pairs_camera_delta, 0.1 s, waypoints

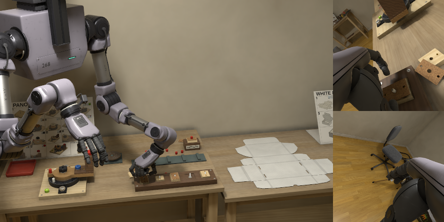R -239 139 1338, 3 92 38, 76 23 -61, 96, tips 15 -12 123, 26 105 124, 5 106 125, -16 106 122, -40 102 103. L -102 294 1881, 1 92 39, 95 -13 28, 29, tips 15 -16 109, 24 -77 110, 5 -44 74, -11 -40 66, -27 -38 59. Base. Camera 1879, -2 -92 -38

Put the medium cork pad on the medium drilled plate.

R: position x=+0 y=+0 z=+0 | L: position x=-18 y=-17 z=+40 rotation rx=-0.1 ry=-20.1 rz=+2.7 grip=+2 thumb thumb_x=+0 thumb_y=+1 thumb_z=+0 index index_x=+1 index_y=-1 index_z=+0 middle middle_x=+0 middle_y=+0 middle_z=-1 ring ring_x=+0 ring_y=+0 ring_z=+0 little little_x=+0 little_y=+0 little_z=+0 | base forward=+0 left=+0 turn_left=+0.0
